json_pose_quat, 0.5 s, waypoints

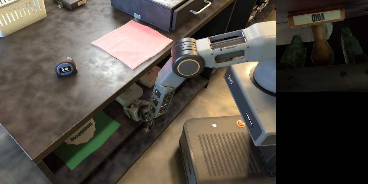R 538 -184 449, 50 -71 -50, 82 58 -1, 63. Camera 547 485 1322, -4 -66 -75, -100 7 -1
{"arm": {"position": [0.538, -0.184, 0.449], "rotation": [0.441, 0.398, 0.771, -0.231], "gripper": 0.063}}

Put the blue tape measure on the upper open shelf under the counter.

{"arm": {"position": [0.475, -0.086, 0.513], "rotation": [0.425, 0.532, 0.697, -0.225]}}
